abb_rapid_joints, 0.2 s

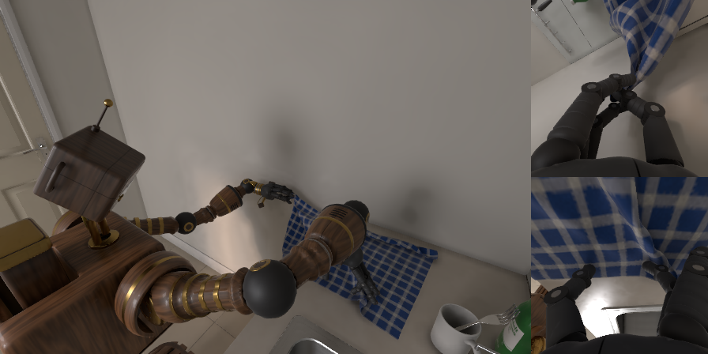R joints -7 122 87 122 -93 87, 430 -585 929, -15 -1 -99, 0 -100 0, 70, tips 0 -46 145, 23 99 132, 0 42 146, -23 103 129. L joints 66 -21 40 -106 67 78, 739 -222 952, 13 -99 0, 50 7 -86, 0, tips 0 -2 141, 23 13 140, 0 -14 150, -23 12 140. Torso joints 477. Camera -137 -731 1569, 72 53 -45, 59 -81 -2
T_ROB_R: MoveAbsJ [-7.4,122.3,86.5,121.9,-93.3,86.8], vmax, fine, tool0;
T_ROB_R: g_MoveTo 69.9;
T_ROB_R: Set_thumb [0.0,-45.8,145.0];
T_ROB_R: Set_index [23.0,99.0,132.3];
T_ROB_R: Set_middle [0.0,41.8,146.3];
T_ROB_R: Set_ring [-23.0,103.0,128.6];
T_ROB_L: MoveAbsJ [65.7,-20.9,40.3,-106.3,66.9,78.3], vmax, fine, tool0;
T_ROB_L: g_MoveTo 0.0;
T_ROB_L: Set_thumb [0.0,-1.8,141.0];
T_ROB_L: Set_index [23.0,12.7,139.9];
T_ROB_L: Set_middle [0.0,-13.5,149.7];
T_ROB_L: Set_ring [-23.0,12.3,139.9];
Set_torso [477.2];

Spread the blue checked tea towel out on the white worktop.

T_ROB_R: MoveAbsJ [-7.0,123.7,86.0,123.1,-94.0,86.5], vmax, fine, tool0;
T_ROB_R: g_MoveTo 69.7;
T_ROB_R: Set_thumb [0.0,-45.2,145.1];
T_ROB_R: Set_index [23.0,103.3,128.1];
T_ROB_R: Set_middle [0.0,42.4,146.5];
T_ROB_R: Set_ring [-23.0,102.6,128.2];
T_ROB_L: MoveAbsJ [65.6,-20.9,40.5,-106.3,67.0,78.4], vmax, fine, tool0;
T_ROB_L: Set_thumb [0.0,-17.7,129.8];
T_ROB_L: Set_index [23.0,12.8,139.9];
T_ROB_L: Set_middle [0.0,10.7,139.2];
T_ROB_L: Set_ring [-23.0,12.6,139.7];
